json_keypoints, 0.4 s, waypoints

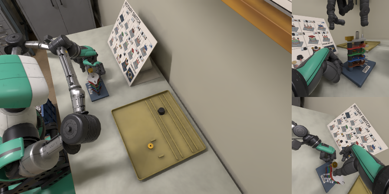R 482 117 163, 0 0 -100, 85 53 0, 53, tips 14 10 127, 19 91 128, 4 64 117, -10 41 60, -21 40 53. L 517 125 22, 6 -74 -67, -78 39 -49, 0, tips 21 -44 80, 17 -49 125, 6 -43 74, -10 -40 67, -22 -39 60. Base. Camera 432 -577 806, 27 51 -82, 89 -45 2
{"right": {"points": [481.8, 117.1, 283.0, 451.1, 98.0, 162.9, 513.1, 136.4, 163.1], "thumb": [13.9, 9.6, 127.4], "index": [19.3, 91.3, 127.8], "middle": [4.1, 63.7, 116.9], "ring": [-9.7, 41.1, 59.7], "little": [-21.4, 40.2, 52.7]}, "left": {"points": [510.0, 214.0, 102.2, 509.2, 129.2, 16.7, 524.8, 121.5, 26.6], "thumb": [21.1, -44.1, 80.2], "index": [17.1, -49.1, 124.8], "middle": [6.0, -43.4, 74.2], "ring": [-9.8, -40.3, 66.5], "little": [-22.4, -39.0, 60.0]}, "base": [0.0, 0.0, 0.000]}

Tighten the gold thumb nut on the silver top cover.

{"right": {"points": [481.9, 117.3, 282.9, 432.9, 86.8, 162.8, 531.5, 147.9, 163.1], "thumb": [14.9, -12.4, 123.4], "index": [23.3, 106.3, 124.8], "middle": [6.3, 106.7, 125.2], "ring": [-9.7, 40.5, 64.4], "little": [-21.7, 39.8, 58.1]}, "left": {"points": [509.8, 213.9, 101.5, 508.8, 129.2, 16.0, 524.4, 121.4, 25.8], "thumb": [21.1, -43.8, 81.0], "index": [16.0, -50.6, 125.0], "middle": [6.0, -43.5, 74.3], "ring": [-9.5, -40.2, 66.3], "little": [-22.4, -39.0, 59.9]}}
